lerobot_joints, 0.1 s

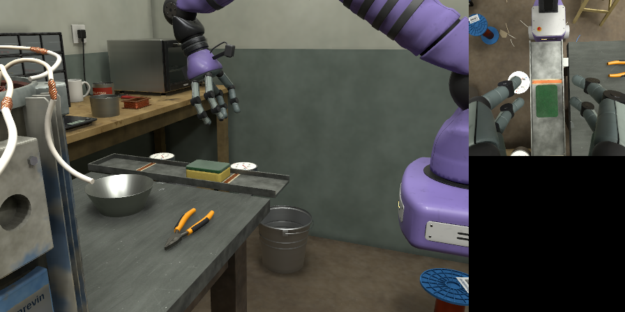R joints -1 47 -7 64 3 92 -95, 580 -24 162, -39 0 -92, 0 100 0, 72, tips 18 -44 147, 18 44 147, -18 44 147, -18 -44 147. Torso joints 506. Camera 162 848 348, 39 -88 -29, -92 -40 -1
{"j1.pos": -1.4, "j2.pos": 47.5, "j3.pos": -7.0, "j4.pos": 64.0, "j5.pos": 3.4, "j6.pos": 91.8, "j7.pos": -94.9, "grip.pos": 57, "thumb_x.pos": 18.5, "thumb_y.pos": -44.0, "thumb_z.pos": 146.6, "index_x.pos": 18.4, "index_y.pos": 43.9, "index_z.pos": 146.6, "middle_x.pos": -18.4, "middle_y.pos": 43.7, "middle_z.pos": 146.5, "ring_x.pos": -18.4, "ring_y.pos": -44.4, "ring_z.pos": 146.7, "t1.pos": 505.6}

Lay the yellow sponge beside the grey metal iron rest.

{"done": true}
